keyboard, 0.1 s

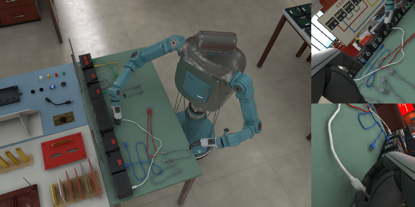R -197 1776 989, -27 95 -14, 38 -3 -93, 5, tips 18 32 107, 18 60 108, 7 45 63. L 335 1612 731, -29 96 0, 96 29 -1, 96, tips 15 12 123, 21 -106 124, 4 -106 125. Base. Camera 1795, 4 84 54, 100 -4 0

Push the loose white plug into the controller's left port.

R> z4 index 0 1 -1
